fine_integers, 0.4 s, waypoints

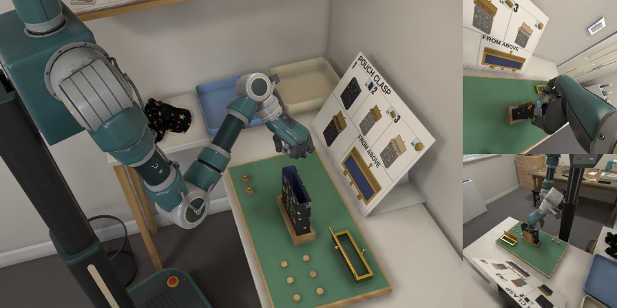R 470 -215 215, -10 -7 -99, 52 -85 1, 8, tips 18 30 107, 18 62 108, 7 44 65, -10 42 58, -22 41 52. Base. Camera -58 -823 1066, 34 61 -72, 82 -57 -9
47005,-21515,21541,29771,8370,-1864,812,1787,2991,10725,1820,6165,10830,655,4441,6508,-1017,4240,5797,-2199,4118,5240,0,0,0

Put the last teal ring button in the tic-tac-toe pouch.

43263,-27733,21497,30748,5469,-697,420,1688,3190,10522,1890,5688,10592,654,4446,6677,-1017,4140,5948,-2085,4017,5456,-3,30,5
